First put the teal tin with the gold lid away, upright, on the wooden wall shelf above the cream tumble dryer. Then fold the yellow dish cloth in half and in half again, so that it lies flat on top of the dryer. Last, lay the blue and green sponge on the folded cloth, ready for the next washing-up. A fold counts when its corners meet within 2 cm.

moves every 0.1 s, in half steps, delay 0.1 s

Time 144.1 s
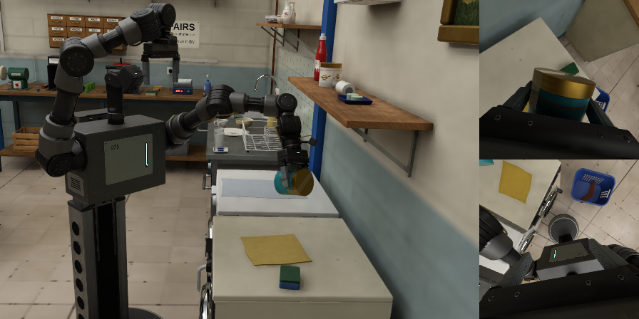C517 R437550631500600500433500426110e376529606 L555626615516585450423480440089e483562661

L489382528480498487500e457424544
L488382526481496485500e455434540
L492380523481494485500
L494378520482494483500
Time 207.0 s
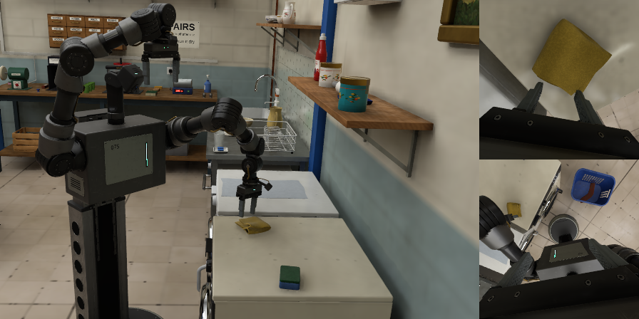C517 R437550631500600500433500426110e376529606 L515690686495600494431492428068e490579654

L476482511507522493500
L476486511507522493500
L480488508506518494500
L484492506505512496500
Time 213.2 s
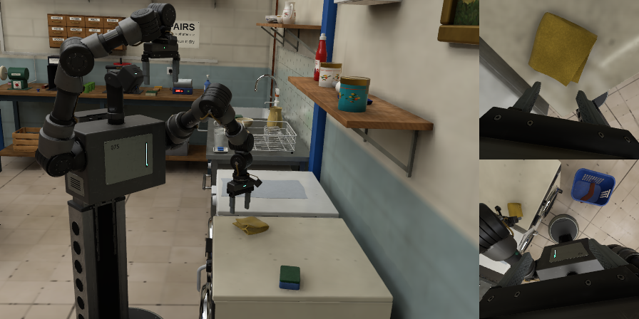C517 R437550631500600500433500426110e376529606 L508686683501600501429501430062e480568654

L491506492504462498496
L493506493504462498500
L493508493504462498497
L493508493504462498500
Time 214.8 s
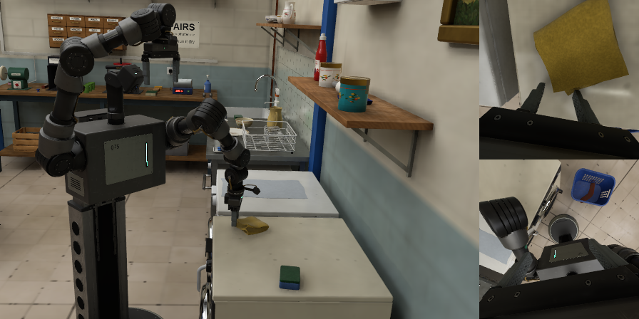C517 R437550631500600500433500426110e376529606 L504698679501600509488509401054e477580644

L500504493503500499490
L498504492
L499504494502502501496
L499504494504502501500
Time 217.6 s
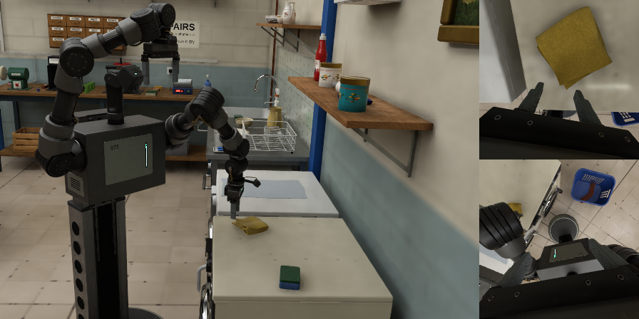C517 R437550631500600500433500426110e376529606 L504688679501600505475505403067e475569650

L499486504492522502503
L499490504493516503500
L501492503494512501500
hold
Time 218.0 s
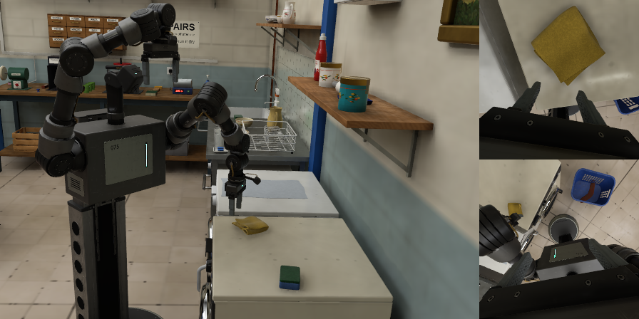C517 R436550631500600500433500426110e376529606 L504685680500600500463500407070e478566654

hold
hold
hold
L499502497503496502496
L501506496506490502489
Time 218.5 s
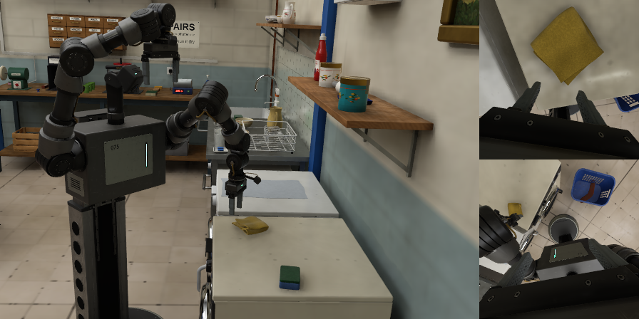C517 R436550631500600500433500426110e376529606 L504685680500600500463500407070e478565654

L500508493509482504500
L500510493513476506492
L498512492514472507500e497516486
L498514492516470508494e502518489
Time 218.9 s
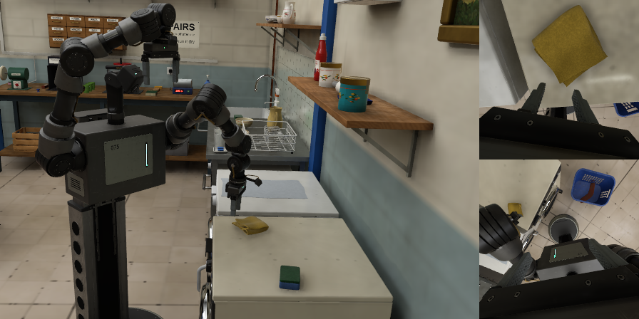C517 R437550631500600500433500426110e376529606 L504687679496600507475506403051e476569650

L498512492513472509500e502516489
L501514496510478507500
L501522496507486504500
L498534496
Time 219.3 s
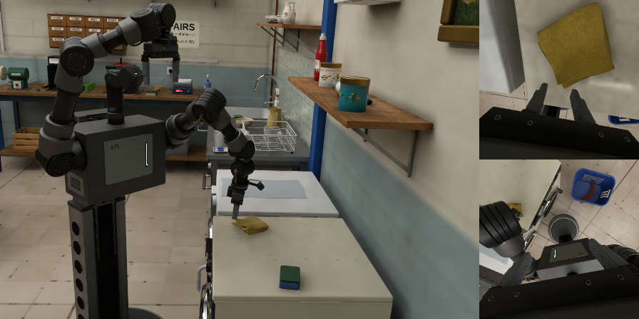C517 R437550631500600500433500426110e376529606 L504690678489598514492513401045e477573648

L499534497
L500528500
L500522500
L501520498501500498494
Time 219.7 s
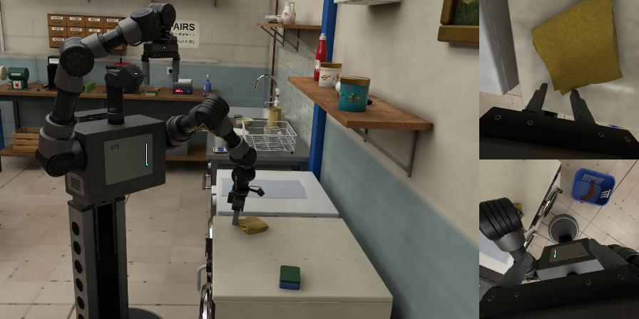C517 R437550631500600500433500426110e376529606 L504696677488598515494514401045e479578647

L499512497
L499504494506498499489
L498504492507496500500
L498502492507494500496
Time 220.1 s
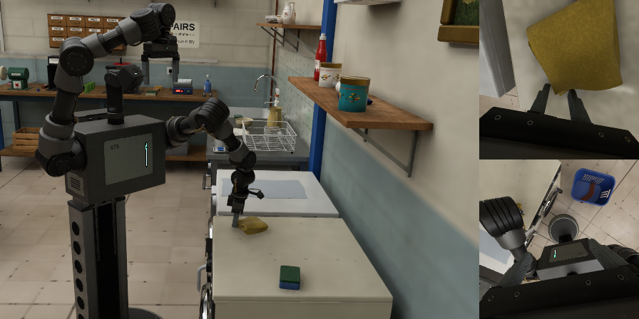C517 R436550631500600500433500426110e376529606 L504698676489598517495517402034e478580645

L498502492507490500500
L497502493507484500497
L497504493506480502500
L497502493506478502497
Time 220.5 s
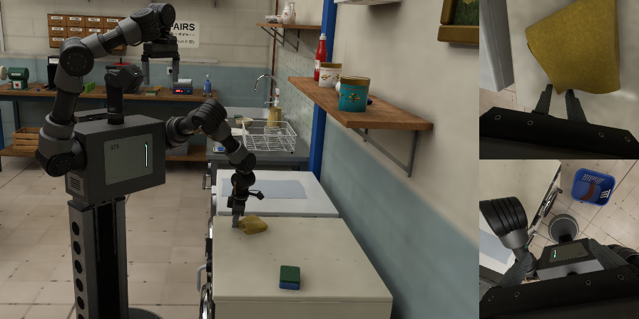C517 R436550631500600500433500426110e376529606 L503698675488597521503521402026e477580644

L498502492504478501500
L497502493504478501500
hold
L498504499500496500507
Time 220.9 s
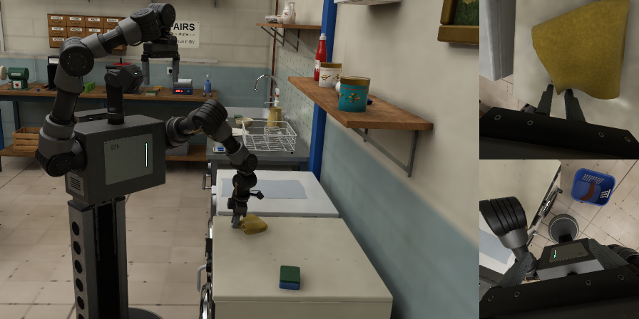C517 R436550631500600500433500426110e376529606 L503698674484596522517525405023e478580644

L501502503496516499500
L502502508493532500516
L504504512488538500500
L504502512487532501500
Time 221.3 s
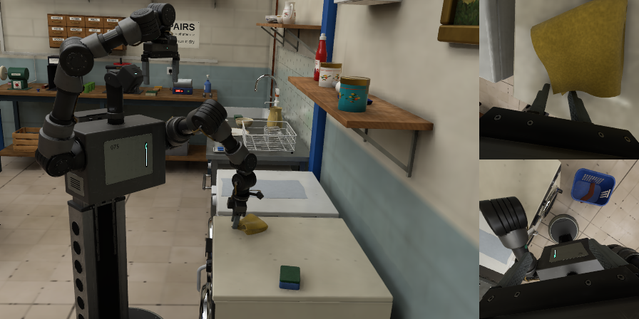C517 R436550631500600500433500426110e376529606 L503698675486597521509522403039e477580644

L502486508492518502500
L501470506
L499458504498502499500
L497458508497504498510
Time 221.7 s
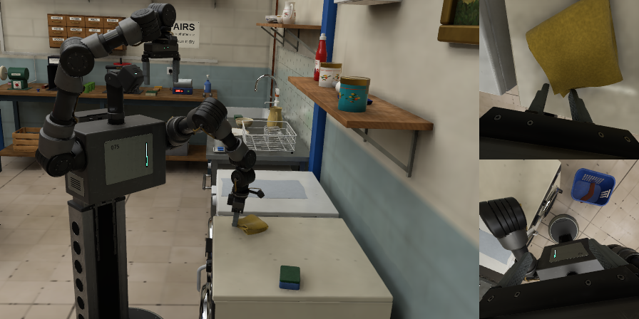C517 R437550631500600500433500426110e376529606 L504694676489598517494516402039e475576645

L498468506492514497500
L500480507489522495520
L502486508486528493500
L502486511483530493513
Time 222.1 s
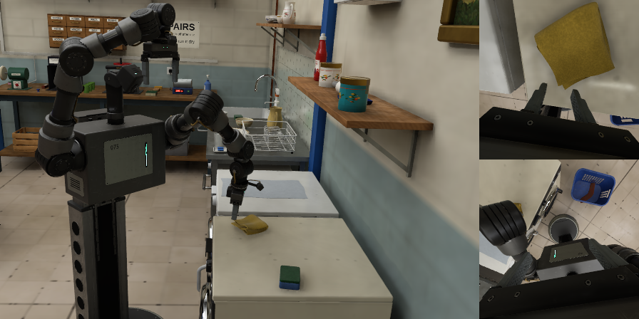C517 R436550631500600500433500426110e376529606 L503689677492599513486512402054e474572647

L501486510484528495500
L499488509487522494503
L498492506489516495500
L499494504492512497500
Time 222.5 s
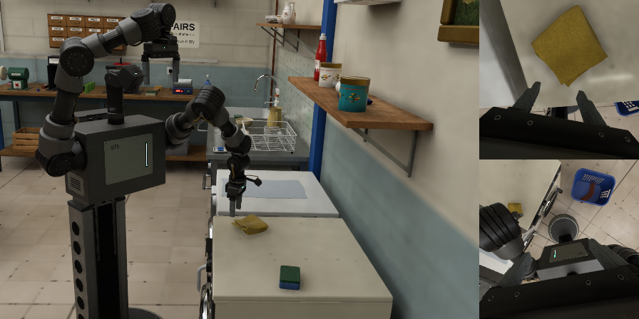C517 R437550631500600500433500426110e376529606 L504686679499600502466502406070e476567651

hold
hold
hold
R503510502504504501497 L509500504500506500496
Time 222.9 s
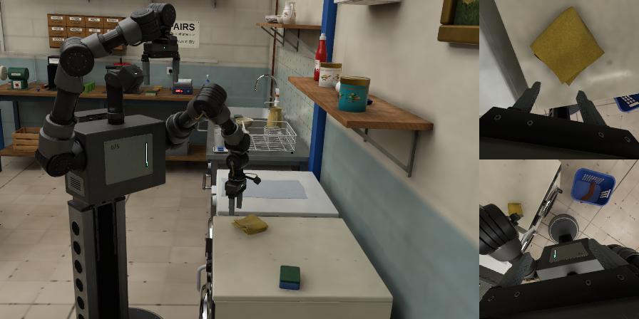C517 R437550631500600500433500426110e376529606 L504685680500600500463500407070e477567652

R508522505509508504492 L521502509500514500488
R519538508517514507500 L533502515499520502500
R527550510521518509493 L541504517499524502492
R532562514525522509500 L550504519497528501500
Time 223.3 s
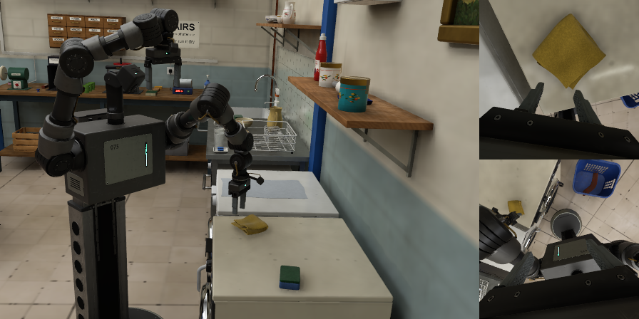C517 R440557633496599510427504432095e378530602 L509686682499600499451499413050e482567655

R531568518528524509493 L552504520497530501491e538520515
R533574519529528510500 L551502521499530502500e536522514
R534578518528528509493 L549502520499528502492e534526510
R537582517527530506500 L550502519497528501500
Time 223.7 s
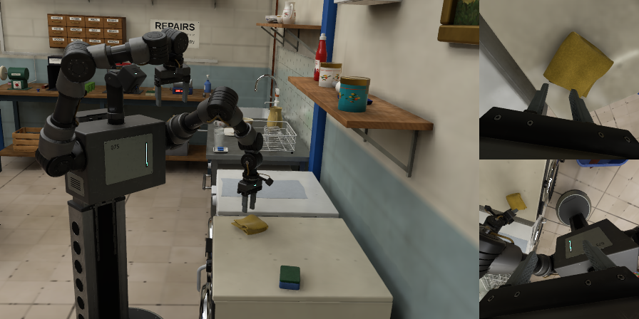C517 R446572637493595530415510448081e381533598 L520686686498600498434497425033e489571659

R539588521527530506492 L551504521497530501492
R541590522526532505500 L551504521499530502500e534524518
R542592523524532504492e512508489 L546504521499528502495e531532508
R543598521522534503500e515516474 L538506515499524502500e526530508
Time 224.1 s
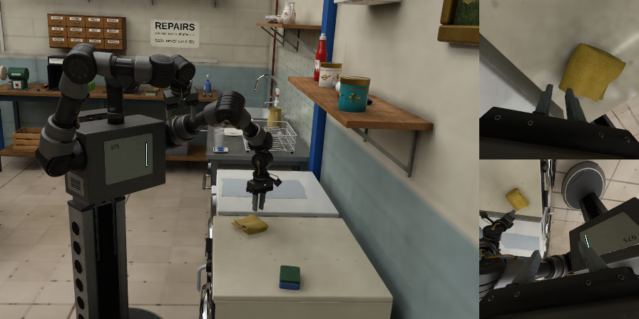C517 R455590641498588547406514470065e383534598 L530687691496600498420496440020e496576662

R542602520522534503492e524526456 L527510510497520501500
R543604521521534502500e535536451 L517522504
R543602521519534500492e541544445 L511530505
R545606522519534500500 L506534502
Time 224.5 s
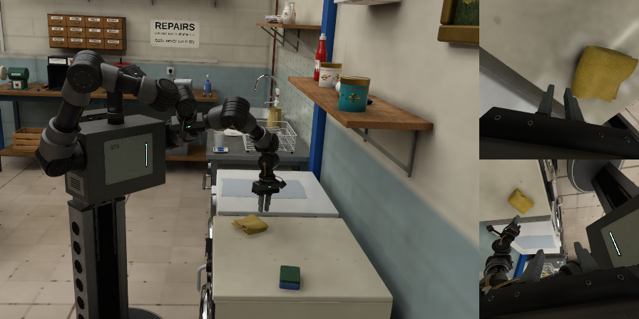C517 R463611646509580559401514495049e390541588 L534691692495600497415494447020e501581664

R543606521517534499492 L500532500
R541606525517534499500 L497528498
R540606526516536501492e560564470 L496524499
R542604527514534500500e563572474 L498520499
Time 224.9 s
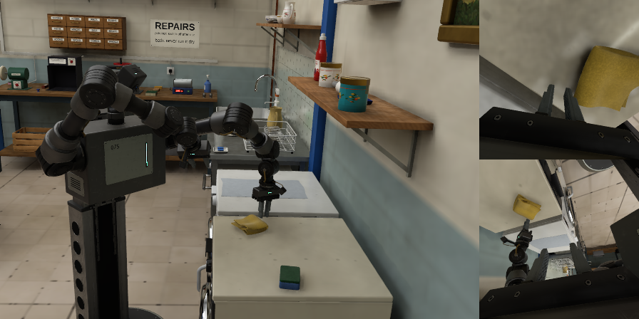C517 R472633650523573565403513520033e402552582 L534697692496600497415495447020e503586663

R543604526514534500493e565574485 L498520499
R542608527513536499500e567578493 L498514499
R541608529513536499492e565594485
R538608530512536500500e564606487
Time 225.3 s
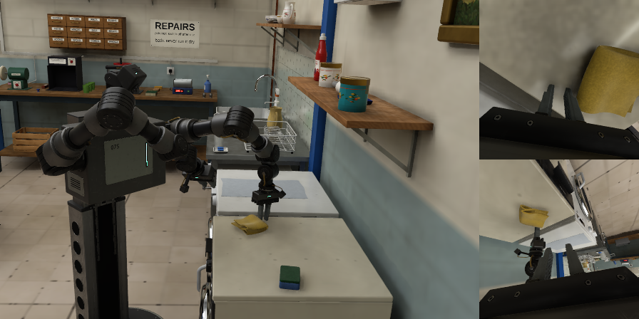C517 R479651655536567564409510541020e412564580 L534700692496600497415495447020e503588663

R539606528512538500492e559620486
R538604530512538500500e554632487
R535606530513538499496e548640493 L500500500
R532602531510538499500e542638509
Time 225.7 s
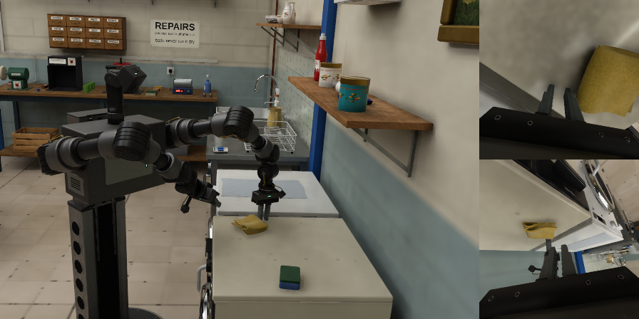C517 R488676661553562558425504565003e426594577 L534700692496600497415495447020e503588663

R530596527508536498495e532632514
R527576525507530500500e518618512
R523558520506522499500e511600512 Le500498500
R522540517503512499500e507568514
